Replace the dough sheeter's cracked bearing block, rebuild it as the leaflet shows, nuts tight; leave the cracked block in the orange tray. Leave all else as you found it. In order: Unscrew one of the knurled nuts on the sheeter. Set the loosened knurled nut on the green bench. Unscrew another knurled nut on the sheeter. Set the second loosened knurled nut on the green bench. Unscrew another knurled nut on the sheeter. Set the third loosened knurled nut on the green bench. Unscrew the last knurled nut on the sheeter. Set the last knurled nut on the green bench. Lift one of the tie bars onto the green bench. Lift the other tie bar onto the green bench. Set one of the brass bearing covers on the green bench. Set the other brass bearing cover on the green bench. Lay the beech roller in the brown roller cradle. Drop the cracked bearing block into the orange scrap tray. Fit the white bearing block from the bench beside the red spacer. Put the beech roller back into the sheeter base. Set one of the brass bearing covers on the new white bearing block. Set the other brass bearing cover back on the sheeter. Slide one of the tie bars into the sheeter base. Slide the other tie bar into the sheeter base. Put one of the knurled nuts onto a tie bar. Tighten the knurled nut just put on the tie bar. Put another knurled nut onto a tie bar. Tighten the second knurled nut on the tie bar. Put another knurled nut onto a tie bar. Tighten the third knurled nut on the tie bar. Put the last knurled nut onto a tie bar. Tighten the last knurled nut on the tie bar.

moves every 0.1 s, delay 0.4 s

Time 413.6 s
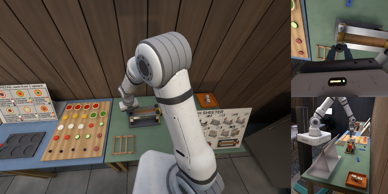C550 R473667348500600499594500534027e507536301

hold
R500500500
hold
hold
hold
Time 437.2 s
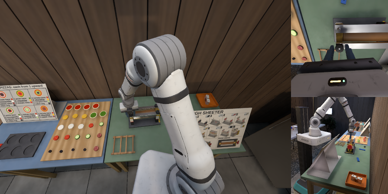C550 R473671348500600499597500523036e505538303

R500500500500525500500
R500500500500542500500
R500500500500554500500
R500499500500561500500
R500499500500563500500
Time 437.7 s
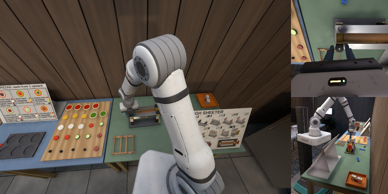C550 R473671348500600499599500516036e505538303

R500499500500563500500
R500499500500563499500
R500499499500563499500
R500499499500563499500
R501500499500563500500
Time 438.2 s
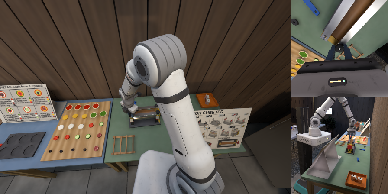C550 R473671348500600499570500428027e506538303

R501500499500563500500
R501500499500563500500
R501500499499563500500
R501500499499563500500
R501500499499563500500
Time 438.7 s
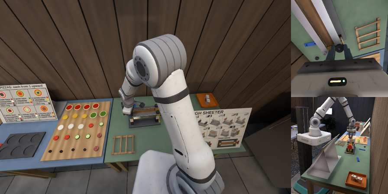C550 R473671349500600500458500409027e506538303

R500500499499564500500
R500500499499564500500
R500500499499563500500
R500500499499563500500
R500500499499563500500
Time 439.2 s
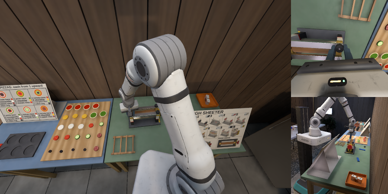C550 R473671349500600500400500495027e505538303

R500500499500559500500
R500500499500539500500
R500500499500517500500
hold
hold
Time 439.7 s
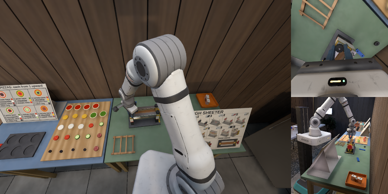C550 R473671348500600500440500580027e505538303

R501499499500519500500
R501499499499537500500
R501499499499547500500
R501500499500544499500
R501500499500530499500
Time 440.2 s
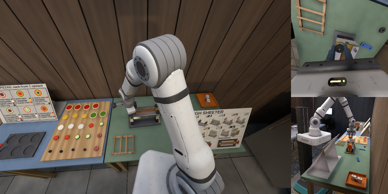C550 R473671348500600500461500592027e505538303

hold
hold
hold
R501500499500502500517
hold
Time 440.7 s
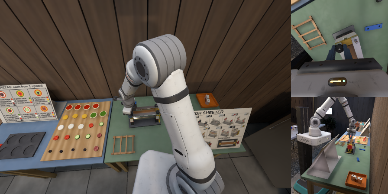C550 R473671348500600500522500597025e505538303

hold
R500499500
hold
hold
R500496500
R500489500
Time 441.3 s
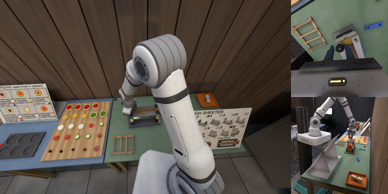C550 R473671348500600500524500597042e505538303

R500483500500497500500
R500481500500490500500
R497482505500480500505
R493482512500469500500
R487488524499460500500
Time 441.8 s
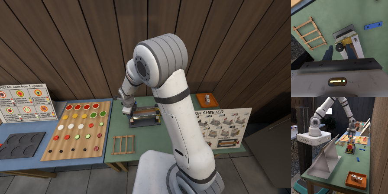C550 R473669348500600500524500597042e506537302

R481497537499453500500
R476505547500448500497
R473508552500445500500
R473507552500443500500
R473508553500443501500
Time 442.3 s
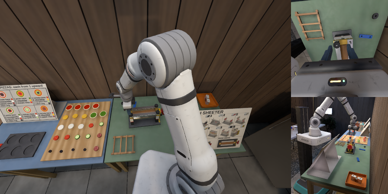C550 R470660353500600500484500599047e508535301

R475511550501443501500
R478516544501443501500
R481523537501442501500
R484530531500442501500
R487538524500443500500
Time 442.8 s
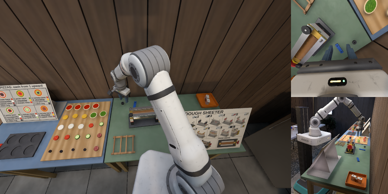C550 R456664381500600499407501536044e498555319

R490543517501443501500
R494545510501448501500
R498542504501455501500
R499534501501466500500
R499523500501477500500
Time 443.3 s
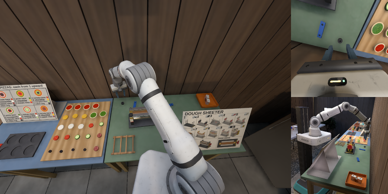C550 R449676396500600499413500450044e493572329

R499512500500487500500
R500505499
hold
hold
hold
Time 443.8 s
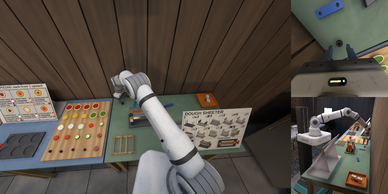C550 R447695399500600500466500406044e489586333

R500500500
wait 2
R500509500
R500517501
R500522500
R499518501501500500460
R500511500501500500460
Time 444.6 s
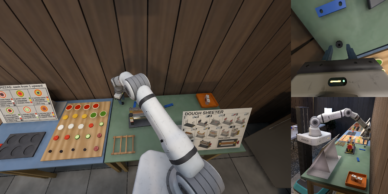C550 R447696399500600499470499404044e489587334

R500503500500500500460
hold
hold
hold
R500500500500500500464
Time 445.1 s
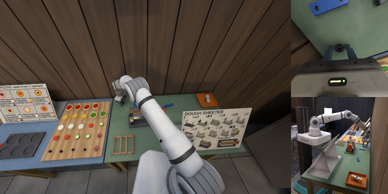C550 R447705399500600500470500404044e488593335

hold
R500499500
R500494499500496500500
R500486499500490500500
R503474495500479501500
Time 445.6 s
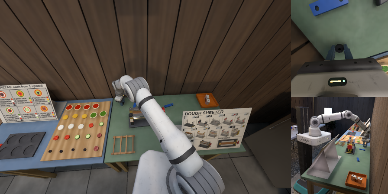C550 R447704399500600499470500404027e488593335

R508466489500468501500
R517460477500456500500
R524458466500448500500
R527455458500443500500
R529454456500442500500
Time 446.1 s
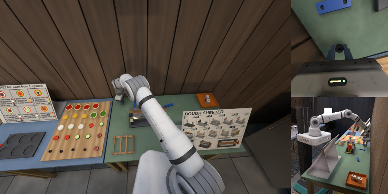C550 R447700398500600499484499401027e489589334

R529454456500441499500
R529456457500442499500
R526460460499446499500
R523468465499452500500
R516486476499458500500
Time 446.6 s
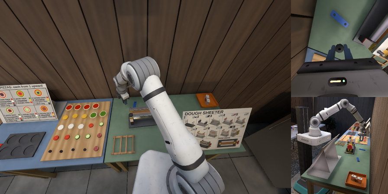C550 R458678382499600500566501425027e497559322

R510504485499464500500
R504513494499475499500
R501512498500485500500
hold
R501502499
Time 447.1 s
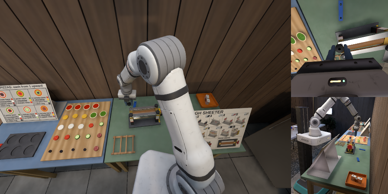C550 R470662363500600500599500510027e507539307

R500501501500500500500
R500501501
hold
hold
hold
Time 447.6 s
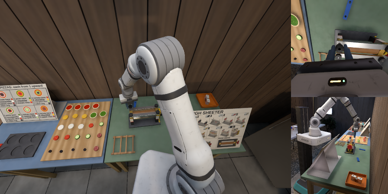C550 R471666362500600499596500529027e506540308

R500501500
R500502500
R500504500
R500505500
R501506500
R501506499
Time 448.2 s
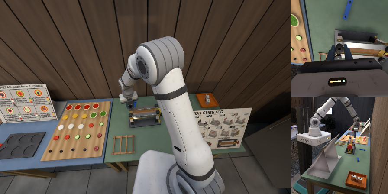C550 R471666362500600499596500529027e506541308

R500506499
R500505499
R500503500
R500500500500500500500
hold
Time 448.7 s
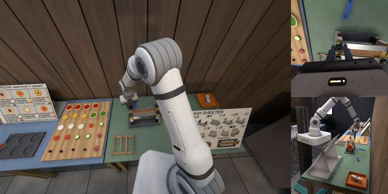C550 R471669362500600500596500529027e505542310

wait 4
R500500500500524500500
R500500500500548500500
R500500500500562500500
R500500500500562500500
R500500500500563500500
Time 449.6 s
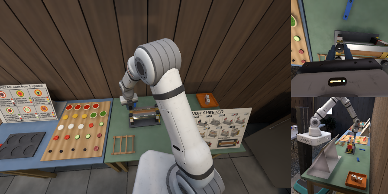C550 R471670362500600500596500528027e505542310

R500500500500563500500
R500500500499563500500
R500500499499563500500
R500500499500563500500
R500500499499562500500
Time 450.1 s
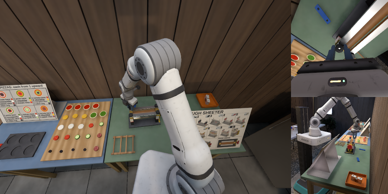C550 R471670362500600500564500423027e505542310

R500500499499562500500
R500500499499563500500
R500500499499563500500
R500500499499563500500
R500500499499563500500
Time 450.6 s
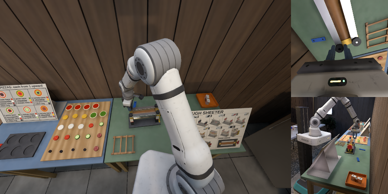C550 R471670363500600500462500408027e505542310

R500500499499563500500
R500500499499563500500
R500500499500563500500
R500500500500563500500
R500500500500563501500
